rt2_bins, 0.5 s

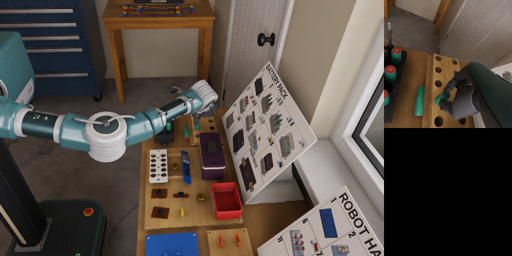R 649 97 62, -13 5 -99, 37 93 0, 5, tips 15 33 124, 16 61 125, 7 44 68, -10 40 60, -21 41 54. Camera 563 -749 758, 6 75 -65, 100 -6 2

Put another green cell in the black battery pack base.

0 128 128 151 128 128 128 255 128 128 128 128 128 128 128 128 126 128 128 127 128 128 126
